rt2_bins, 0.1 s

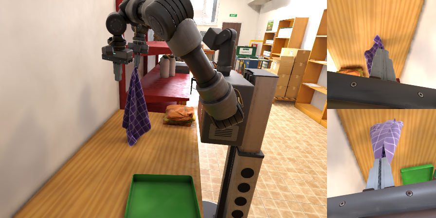R 498 -153 1238, 7 14 -99, -99 -8 -8, 2. L 498 155 1237, 7 -17 -98, 97 -20 10, 0. Base. Camera 224 930 1414, 10 -93 -36, -99 -12 4

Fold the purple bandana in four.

0 128 128 128 128 128 128 255 128 128 128 128 128 128 245 128 128 128
